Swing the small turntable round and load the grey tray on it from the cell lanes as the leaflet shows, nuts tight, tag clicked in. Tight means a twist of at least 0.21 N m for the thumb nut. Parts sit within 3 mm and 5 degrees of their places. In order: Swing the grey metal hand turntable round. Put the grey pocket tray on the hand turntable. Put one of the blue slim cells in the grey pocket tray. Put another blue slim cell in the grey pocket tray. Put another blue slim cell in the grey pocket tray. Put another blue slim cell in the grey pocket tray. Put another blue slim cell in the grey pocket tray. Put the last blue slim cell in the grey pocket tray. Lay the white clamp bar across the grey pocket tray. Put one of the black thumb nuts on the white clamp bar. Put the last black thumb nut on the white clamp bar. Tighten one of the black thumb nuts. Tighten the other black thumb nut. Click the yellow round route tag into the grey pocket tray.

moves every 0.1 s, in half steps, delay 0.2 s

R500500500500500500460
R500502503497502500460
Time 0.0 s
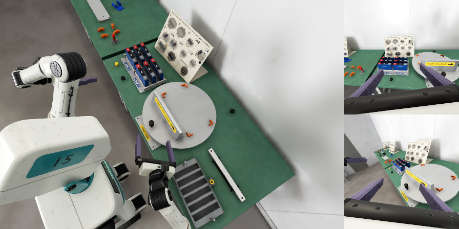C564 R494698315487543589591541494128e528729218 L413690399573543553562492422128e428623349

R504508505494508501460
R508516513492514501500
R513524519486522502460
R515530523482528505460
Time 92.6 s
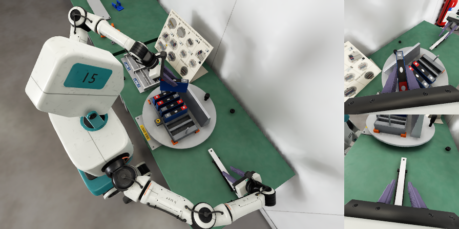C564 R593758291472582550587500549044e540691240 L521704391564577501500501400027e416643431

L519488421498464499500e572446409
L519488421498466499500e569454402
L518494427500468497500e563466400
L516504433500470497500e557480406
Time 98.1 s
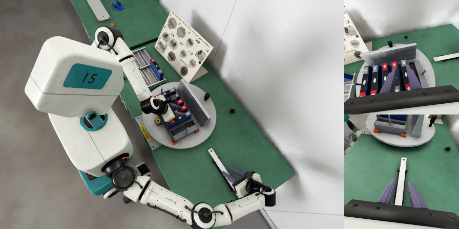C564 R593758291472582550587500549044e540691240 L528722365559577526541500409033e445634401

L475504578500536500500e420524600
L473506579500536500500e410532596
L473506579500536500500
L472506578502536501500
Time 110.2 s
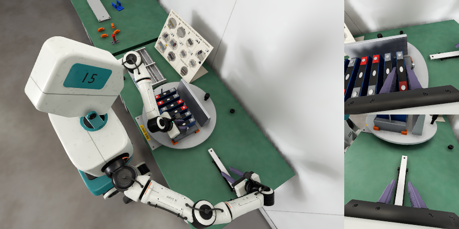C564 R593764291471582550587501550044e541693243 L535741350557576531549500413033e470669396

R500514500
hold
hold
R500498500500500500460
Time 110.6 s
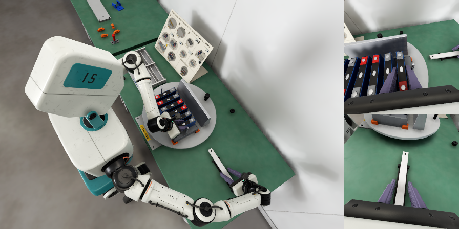C564 R593769291471582550587501550044e541695243 L535741350557576531549500413033e470669396

R500498500500500500460
R500500500500500500460
hold
R500500500500500500469
hold
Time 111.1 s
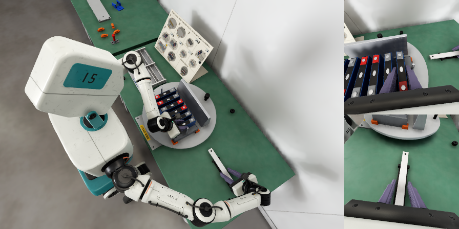C564 R593769291471582550587500550026e541695243 L535741350557576532549500413033e470669396

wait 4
R500486500 L500486500
R500466500 L500468500
R502438501 L499442504
R499414502 L497426510502500501515
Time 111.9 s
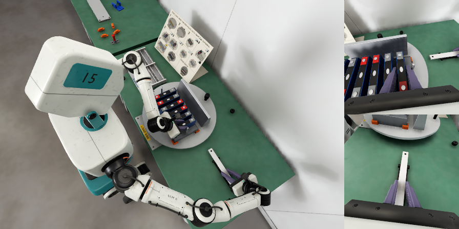C564 R593767291471582550587501550025e541694242 L535739350557576531549500413033e469667396

R491406509 L493430527
R483410517 L489444544500502500500e467466543
R473422532 L484466564499504502500
R462434544e485470477 L481486582499504502500
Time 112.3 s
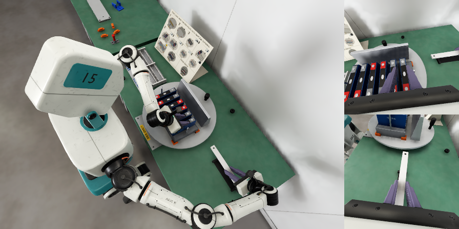C564 R592749292471582550587500550025e539687237 L534724354556576532549500413038e464660402

R450448557e484480474 L477502594499504502500
R440456568e486490478 L476508600499504502500
R435462571e490492486 L476510603500504503500
R434464573e495490494 L476512603499504504500
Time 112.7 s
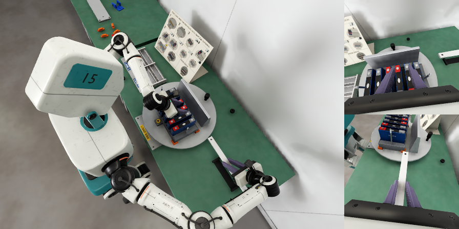C564 R583736303472582549587500550025e536682232 L529722372557577529545500411048e452660420

R434464576 L476510603499504504500
R434462576 L475510602500504503500
R433466575 L468512597499504502500
R433468575 L463512591499504502500
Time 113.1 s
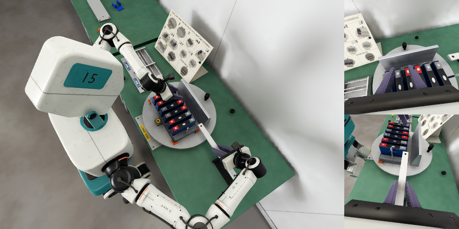C564 R568728319471582549587500550025e536680232 L524724395556578527542500409048e435665435

R433474575 L451516580500504503500e409518539
R431480576 L439520569500504503500e405514531
R431486576e515478538 L424522556
R430488578 L413524546499502502500
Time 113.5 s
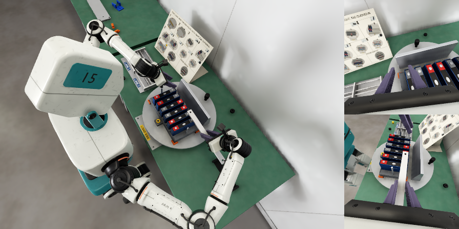C564 R554722335471582549587500550025e538677237 L515727414556579524539501408048e414669444

R430492578 L407526542499504502500
R430494578 L405526541500504503500
R430494578 L405528538500504503500
R430494578e512472567 L405528538
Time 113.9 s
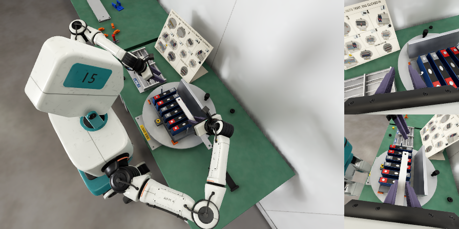C564 R538720353471582549587500550025e542673248 L495733424556580522536500407048e389677446

R431496576 L403528540498502503500
R436502570 L403526540498504503500
R457516548 L405526538
R478528524 L405528538500502503500
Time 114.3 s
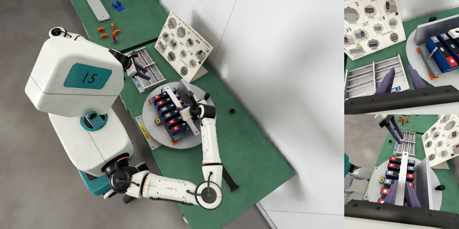C564 R523719370471582549587500550025e544668263 L474739432556581520534500406048e361686438

R493520507 L405528538500504503500e402542414
R499508502 L406528539500504503500e414538410
L409530539e430530412
L413536536499502504500e447518423
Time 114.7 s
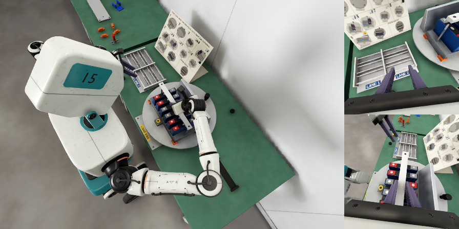C564 R518724375471582550587500550025e545669266 L454744441556581519531500405048e339695419

L434546527e466510444
L456552518499502502500e481504465
L478546511e490500483
L492534504e498502496
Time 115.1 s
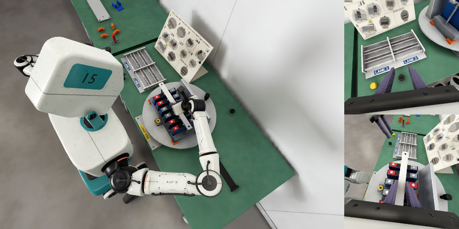C564 R518724375471582550587500550025e545669266 L437753447555582517530500405048e331698406

L499518502
L500506500
hold
hold
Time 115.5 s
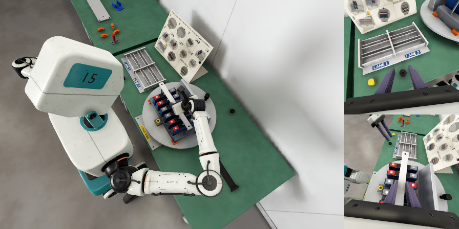C564 R518724375471582550587500550025e545669266 L435760448555582517530500404048e331698405

R500510500
R499520502499502502500
R499522502
R500520500500500500500
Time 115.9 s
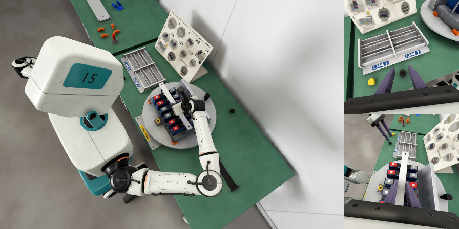C564 R518726375471582550587501549025e545670266 L435760448555582517530500405048e331698405

R500524500
R500526500
R500526500
R501520498
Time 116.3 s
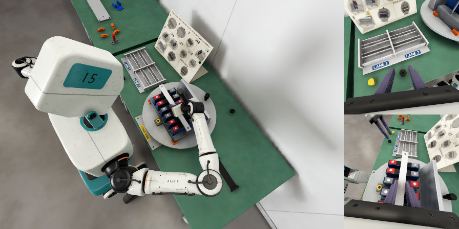C564 R518731375471582550587501549025e545672267 L435760448555582517530500405048e331698405

R500510500
hold
hold
hold
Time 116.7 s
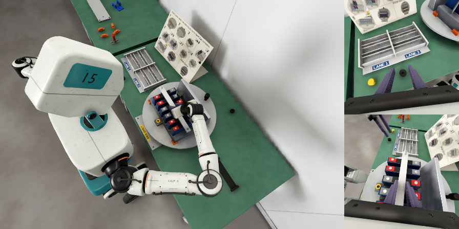C564 R518734375471582550587501549025e546673267 L435760448555582517530500405048e331698405

R500500500500500500512
hold
hold
hold
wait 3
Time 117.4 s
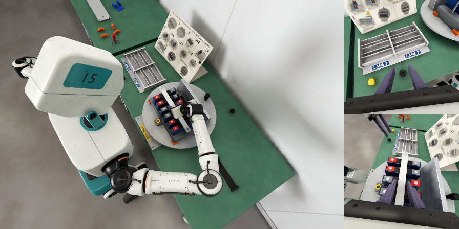C564 R518734375471582550587501549037e546673267 L435760448555582517530500405048e331698405

hold
R501484498e497486498 L501502498
R504464501500502500500 L503504500
R517448504500506500500
R530444506500512500511
R552456510503520500500
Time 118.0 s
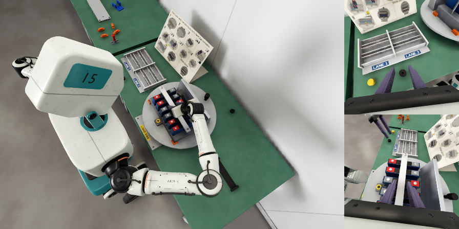C564 R519729375471582550588501548037e545670266 L436760448555582517530500404048e331698406

R570476512504526498500
R584496516506530499500
R595508518506536499500
R599512519506538499500e499494502
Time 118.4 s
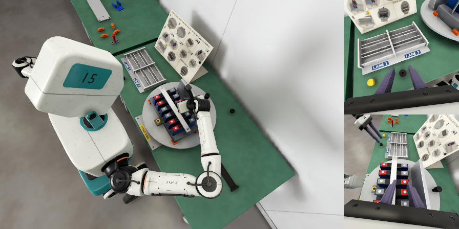C564 R531721378481581556594499534047e544668264 L436760448555582517530500404048e331698406

R601512517504538498500e499494504
R601514517504538498500e500498510
R599518516504538498500
R599520516507538497500
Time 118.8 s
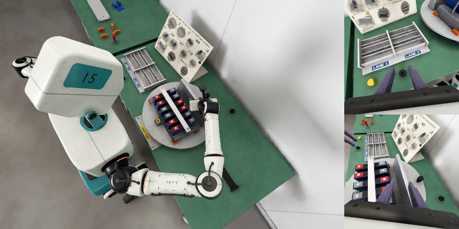C564 R553724381497579562600499506048e544668266 L436760448555582517530500405048e331698406

R600526514507538497500
R600534514505538496500
R600540514505538496500
R600544514506538499500
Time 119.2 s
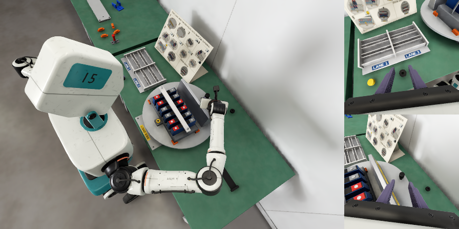C564 R575729385516576563598498478048e545670271 L436760448555582517530500405048e331698406

R600546514506538499500
R600546514505538496500
R600548512505538496500e494520567
R595548511505538496500e492532573
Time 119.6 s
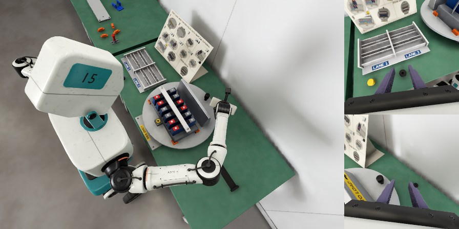C564 R597738388533574559588499452048e546675282 L436760448555582517530500405048e331698406

R590550512504536498500e486546576
R569560510504528498500
R547564506504518498500
R525554503501510498500
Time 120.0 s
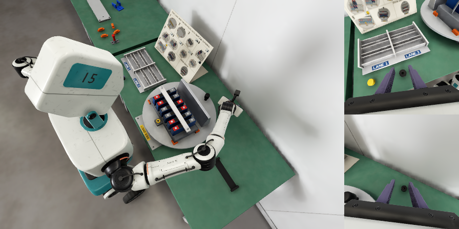C564 R617749390549572550572500430048e543684297 L436760448555582517530500405048e331698406

R509538501
R502520501
R500508500
hold
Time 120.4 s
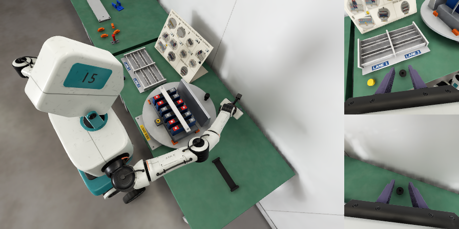C564 R621759391552571547567500426048e541691302 L436760448555582517530500405048e331698406

hold
hold
R499514502 L500512500
R497528500501500498500 L500526500
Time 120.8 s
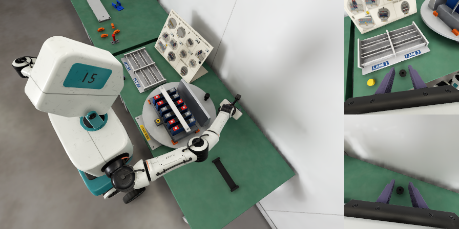C564 R621760391552571547567500426048e541691302 L436760448555582517530500405048e331698406

R496540502 L500538500500502500500
R497542500 L500544500e503502507
R499536502 L500538500e502508504
R501528498 L500528500e502504504
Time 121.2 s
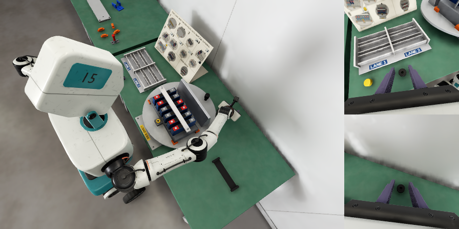C564 R620767391553570548567500426048e540696304 L436768448555582517529500404048e332697407

R500514500 L500514500e500498503
Le499496502
L500500500
R501500498500500500460 L500500500500500500460
